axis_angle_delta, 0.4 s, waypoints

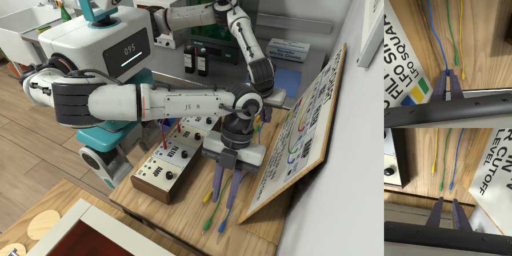R 577 -225 127, 2 -32 -95, 100 5 0, 26. L 576 182 73, 12 36 -92, -99 4 -11, 10. Base. Camera 674 -510 657, -38 62 -69, 87 49 -4

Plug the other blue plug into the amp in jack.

right position: 0.1 0.2 -1.3; rotation: -0.96 -0.10 0.25 5.3
left position: -0.9 -1.9 1.8; rotation: -0.91 -0.18 0.37 18.6; gripper: 0.0
base: 0.0 0.0 0.0
